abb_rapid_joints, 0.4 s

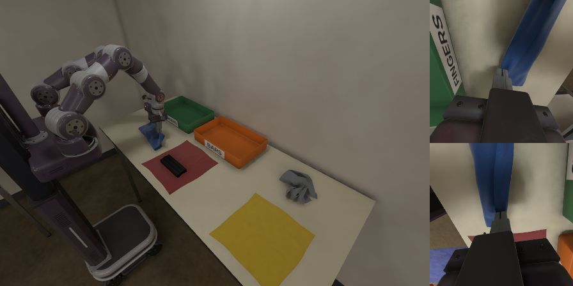R joints -13 51 4 98 -165 -33 94, 454 -65 86, -11 12 -99, 99 -6 -12, 2. L joints -13 66 -5 83 3 45 -85, 505 81 65, -15 -1 -99, -98 9 15, 1. Torso joints 807. Base. Camera 32 -1020 760, 53 58 -62, 73 -69 -3
T_ROB_R: MoveAbsJ [-13.3,51.4,3.6,97.8,-165.2,-32.8,94.4], vmax, fine, tool0;
T_ROB_R: g_MoveTo 1.7;
T_ROB_L: MoveAbsJ [-12.6,65.5,-4.9,82.9,3.3,45.0,-85.3], vmax, fine, tool0;
T_ROB_L: g_MoveTo 1.3;
Set_torso [807.2];
Set_base [0.0,0.0,0.0];

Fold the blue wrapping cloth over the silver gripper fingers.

T_ROB_R: MoveAbsJ [-10.2,71.3,-5.0,83.0,-165.1,-39.1,94.9], vmax, fine, tool0;
T_ROB_R: g_MoveTo 0.0;
T_ROB_L: MoveAbsJ [-12.2,74.9,-5.6,73.4,3.4,46.4,-86.7], vmax, fine, tool0;
T_ROB_L: g_MoveTo 0.0;
Set_torso [818.3];
Set_base [0.3,0.0,0.0];
